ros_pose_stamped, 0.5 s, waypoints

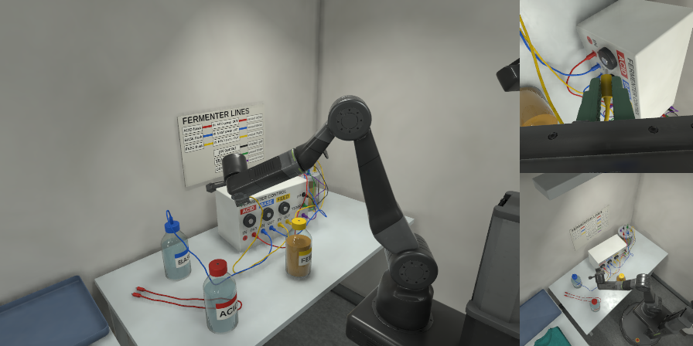R 614 151 1062, 48 -42 -78, 76 -24 60, 12. Base. Camera -205 795 1537, 70 -64 -33, -68 -73 -3
pose: {position: {x: 0.6145, y: 0.1509, z: 1.0619}, orientation: {x: 0.784, y: 0.523, z: 0.088, w: 0.323}}
gripper: {position: 0.0120}
base: {forward: 0.0000, left: 0.0000, turn_left: 0.000}

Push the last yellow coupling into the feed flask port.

pose: {position: {x: 0.5114, y: 0.0726, z: 1.0753}, orientation: {x: 0.626, y: 0.692, z: -0.065, w: 0.352}}
gripper: {position: 0.0000}
